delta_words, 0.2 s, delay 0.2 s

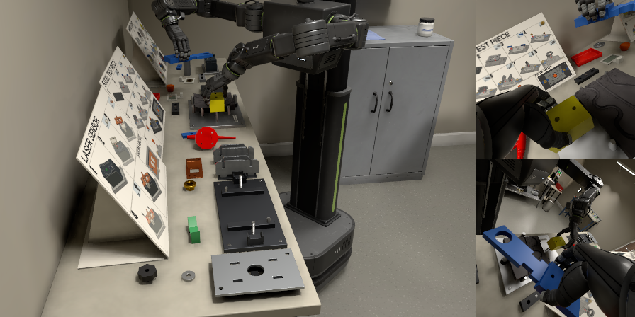R -217 442 1695, 0 100 0, 61 0 -79, 44, tips 13 10 105, 18 67 105, 3 67 105, -11 67 103, -22 61 92. L -82 544 1495, -2 96 28, 100 -1 9, 44, tips 13 -8 105, 17 -65 105, 3 -65 106, -10 -65 102, -23 -64 92. Base. Camera 644, 0 47 88, 100 0 0

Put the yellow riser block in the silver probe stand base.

R right 0 close 15t501534490i499481496m501489497r500496500l500499500 L down 11 tipaway 0 close 15t501465491i500520495m500510497r500504499l501501500 B500500500
